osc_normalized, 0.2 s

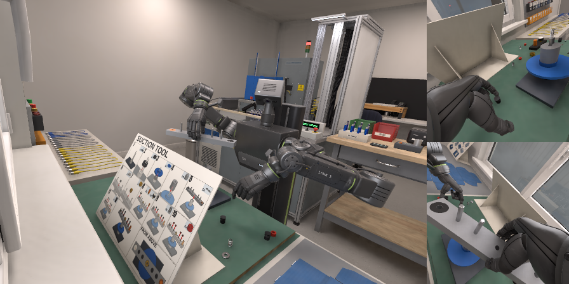R 425 -61 1046, -8 12 -99, 87 48 -1, 40, tips 11 13 104, 17 65 105, 3 66 105, -10 66 102, -23 72 92. L 441 207 902, -14 -36 -92, -94 34 0, 38, tips 13 -5 105, 13 -73 105, 5 -37 62, -9 -34 55, -18 -32 50. Base. Camera 992 625 1273, -66 -70 -27, -74 66 8

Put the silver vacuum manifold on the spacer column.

[0.046, 0.127, -0.064, 0.008, -0.005, -0.221, 0.39, 0.000, 0.000, 0.000, 0.000, 0.000, 0.000, 0.000, 0.000, 0.000, 0.000, 0.000, 0.000, 0.000, 0.000, 0.000, 0.000, 0.002, -0.001, 0.000, 0.000, 0.000, 0.06, 0.000, 0.000, 0.000, 0.000, 0.000, 0.000, 0.000, 0.000, 0.000, 0.000, 0.000, 0.000, 0.000, 0.000, 0.000, 0.000, 0.000, 0.000]
